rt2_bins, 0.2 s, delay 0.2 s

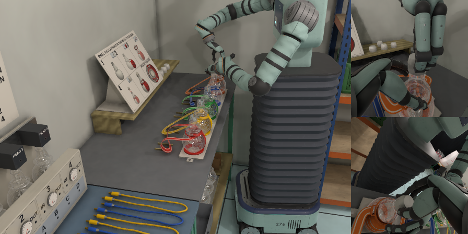R 344 -130 982, 0 0 -100, -76 65 0, 28, tips 12 18 104, 19 57 105, 5 59 105. L 351 -120 922, -27 -66 -70, -90 43 -6, 69, tips 12 1 105, 20 -80 105, 5 -80 105. Base. Camera 397 1649 1596, 9 -88 -47, -100 -8 -5

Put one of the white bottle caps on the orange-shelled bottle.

0 127 128 128 128 128 128 213 128 128 128 128 128 128 128 128 128 126 127 127 124 127 146 37 128 128 128 128 128 128 128 128 128 128 128 128
